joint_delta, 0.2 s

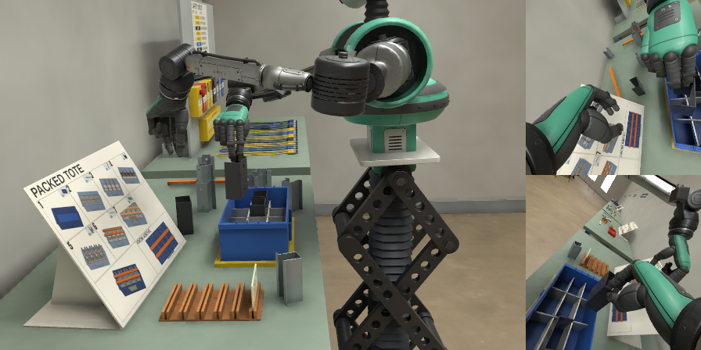R joints 73 22 -80 107 73 -44 1, 360 175 221, 3 28 -96, 13 95 28, 0, tips 15 41 123, 24 52 126, 6 52 125, -10 43 55, -22 42 51. L joints 80 71 -71 99 108 -67 -35, 484 265 264, 1 0 -100, -51 86 0, 24, tips 15 -27 124, 24 -67 125, 6 -66 125, -10 -40 66, -22 -39 59. Torso joints 356. Base. Camera 215 1448 507, 7 -97 -25, -100 -6 -4

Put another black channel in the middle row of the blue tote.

R503418483440560510413500t504535480i494479490m498481488r500500500l500500500 Lt500500500i500500500m500500500r500500499l501501500 B500500500
